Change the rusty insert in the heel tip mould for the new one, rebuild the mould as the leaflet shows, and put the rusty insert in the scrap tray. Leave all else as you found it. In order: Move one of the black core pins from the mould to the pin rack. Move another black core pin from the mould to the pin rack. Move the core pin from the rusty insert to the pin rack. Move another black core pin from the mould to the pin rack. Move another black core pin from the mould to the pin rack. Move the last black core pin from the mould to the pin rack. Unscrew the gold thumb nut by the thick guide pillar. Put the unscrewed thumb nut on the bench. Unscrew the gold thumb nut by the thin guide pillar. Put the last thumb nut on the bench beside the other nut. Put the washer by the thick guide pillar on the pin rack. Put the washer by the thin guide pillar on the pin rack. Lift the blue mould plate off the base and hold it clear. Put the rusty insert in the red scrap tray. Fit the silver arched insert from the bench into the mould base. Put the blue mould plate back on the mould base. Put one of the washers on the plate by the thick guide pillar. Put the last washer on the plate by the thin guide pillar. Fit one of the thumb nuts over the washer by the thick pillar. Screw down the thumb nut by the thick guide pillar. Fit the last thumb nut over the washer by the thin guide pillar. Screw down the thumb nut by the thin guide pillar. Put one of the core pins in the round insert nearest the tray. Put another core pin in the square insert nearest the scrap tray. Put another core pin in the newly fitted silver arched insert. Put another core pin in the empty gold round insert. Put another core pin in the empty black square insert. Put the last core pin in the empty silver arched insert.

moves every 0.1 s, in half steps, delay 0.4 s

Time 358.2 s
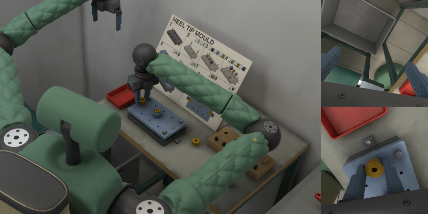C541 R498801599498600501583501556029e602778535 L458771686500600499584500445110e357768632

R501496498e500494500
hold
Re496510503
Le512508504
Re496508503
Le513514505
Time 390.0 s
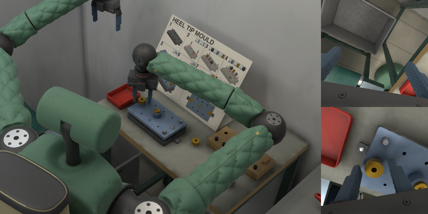C541 R498801599499600502596502472045e604767533 L458771686500600499584500445110e357768632

R501496498499562502500
R501496498500562500500
R502498496500562500500
R500498496500564500500
R499496497500562500500
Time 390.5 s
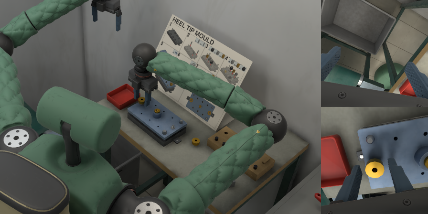C541 R498801600500600502565501424045e604765532 L458771686500600499584500445110e357768632

R499496497500562500500
R499498497499564502500
R500498496499564502500
R502496496500564500500
R501496498500562500500
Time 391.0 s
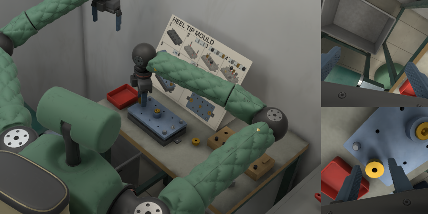C541 R499801600501600501518501402045e604762532 L458771686500600499584500445110e357768632

R501496498500562500500
R501498498500562500500
R499498497502562501500
R499498497500564500500
R500496496500558500500
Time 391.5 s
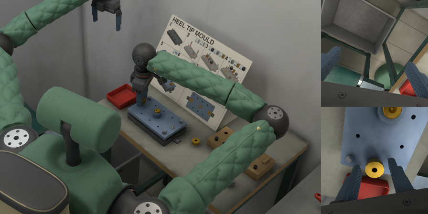C541 R499801600501600500456500410045e604759531 L458771686500600499584500445110e357768632

R499496497500538500500
hold
hold
R502498496
hold
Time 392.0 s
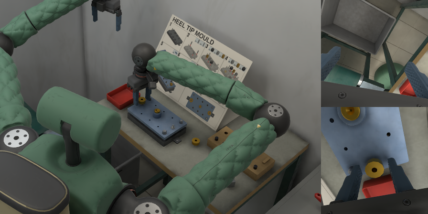C541 R499801599501600500419500442045e604756531 L458771686500600499584500445110e357768632

hold
hold
R499496497500500500496
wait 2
R502498496500500500496
hold
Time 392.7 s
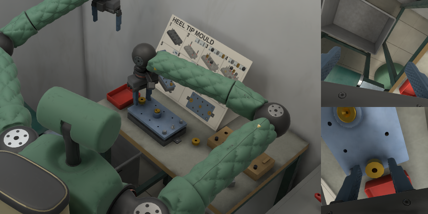C541 R499801599501600500417500444045e604756531 L458771686500600499584500445110e357768632

R501496498502500501496
hold
R499496497500500500496
hold
R501498498500500500496
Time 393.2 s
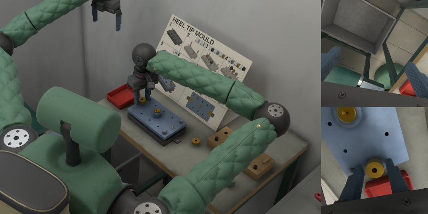C541 R499801599501600500417500444033e604756531 L458771686500600499584500445110e357768632

hold
R502498496500500500496
hold
R499498497500500500505
hold
hold
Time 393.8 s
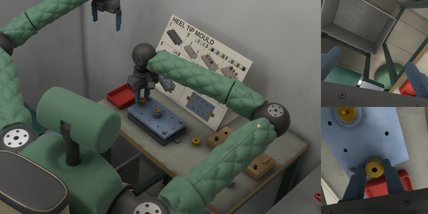C541 R499801599500600500417500444029e604756531 L458771686500600499584500445110e357768632

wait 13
R502498496500482500500
R502498496500452500500
R500498496502430501500
R499498497502422501500
R501496498501422498500
R501496498501420498500
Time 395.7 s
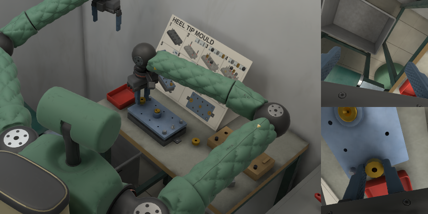C541 R499801599500600500420500440029e604756531 L458771686500600499584500445110e357768632

R499496497500420500500
R500498496500422500500
R501496498501422498500
R501496498503420499500
R501498498500422500500
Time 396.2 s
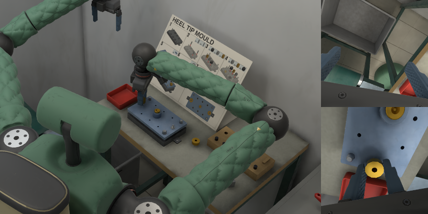C541 R499801600501600501485501401029e604762532 L458771686500600499584500445110e357768632

R502498496500424500500
R501496498500440500500
R499496497500470500500
hold
hold
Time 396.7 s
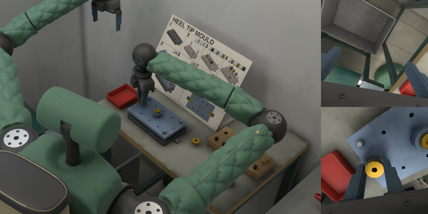C541 R499801600500600501554501416029e604767533 L458771686500600499584500445110e357768632

hold
hold
hold
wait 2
R500494496
hold
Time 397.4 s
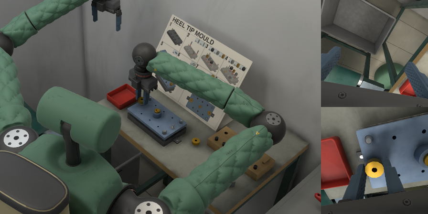C541 R498801600500600501570501429029e604767533 L458771686500600499584500445110e357768632

R501494498
R501494498
hold
R501494498
hold
R500494496
R500494496
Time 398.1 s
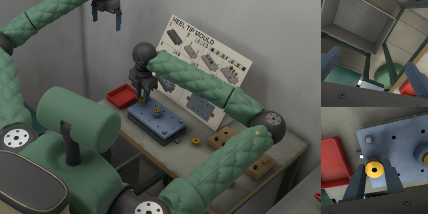C541 R498800600500600501570501429029e604767533 L458771686500600499584500445110e357768632

hold
hold
hold
hold
hold
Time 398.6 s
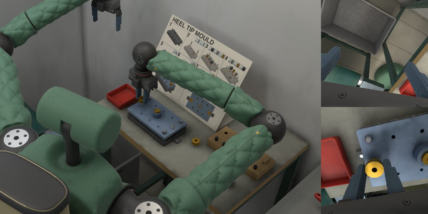C541 R498800599500600501570501429029e604767533 L458771686500600499584500445110e357768632

hold
R499492497500500500490e497492501
R499486497e498474499
R503472495e502456492
R509460487
R523464474
R536472460
R551484441
R558496429e551508436
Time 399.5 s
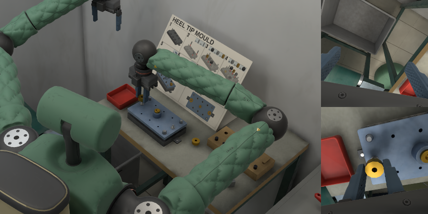C541 R499796599500600501570501428029e605758531 L458771686500600499584500445110e357768632

R560498423
R564496421
R562494424498502499500
R563496427
R562496429e545510418
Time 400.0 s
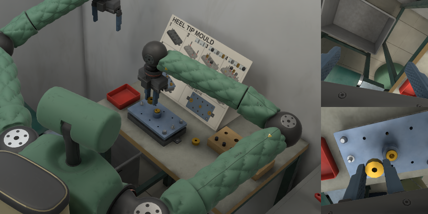C541 R510792585500600502570501429029e617758515 L459771685500600499584500445110e357768632

R566494426
R567496424
R563506427498502499500
R548530442e530528425
R533554459
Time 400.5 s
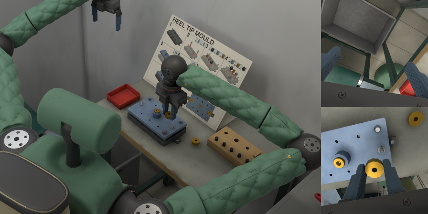C541 R527792566500600501569501428029e630760492 L458771686500600499584500445110e357768632

R516570479
R505570491
R500558496
R500542496
R500528496
